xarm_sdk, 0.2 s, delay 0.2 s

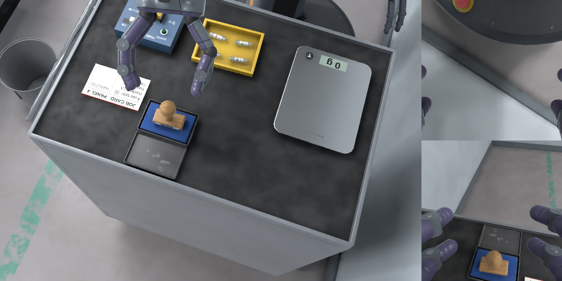R 424 -672 1143, 71 -43 -55, -52 -86 0, 90, tips 22 -55 176, 22 55 176, -22 55 176, -22 -54 176. L 133 307 435, 9 0 -100, -97 21 -9, 151, tips 22 87 176, 22 -87 176, -22 -87 176, -22 87 176. Camera 770 -781 1821, -30 18 -94, 44 90 3
right.set_servo_cartesian([423.7, -672.4, 1142.8, 179.5, -56.5, -30.8])
right.set_gripper_position(506)
right.move_thumb(22.1, -54.7, 175.8)
right.move_index(22.1, 54.7, 176.2)
right.move_middle(-22.1, 54.7, 176.2)
right.move_ring(-22.1, -54.5, 175.7)
left.set_servo_cartesian([132.8, 306.5, 435.4, -174.9, 0.9, -102.3])
left.set_gripper_position(850)
left.move_thumb(22.1, 87.4, 176.0)
left.move_index(22.1, -87.2, 176.1)
left.move_middle(-22.1, -87.2, 176.1)
left.move_ring(-22.1, 87.2, 176.1)

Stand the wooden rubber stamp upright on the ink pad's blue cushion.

right.set_servo_cartesian([430.4, -678.0, 1164.2, 179.6, -56.6, -30.8])
right.set_gripper_position(504)
right.move_index(22.1, 54.3, 176.4)
right.move_ring(-22.1, -55.2, 176.3)
left.set_servo_cartesian([132.5, 306.2, 435.9, -174.8, 0.9, -102.3])
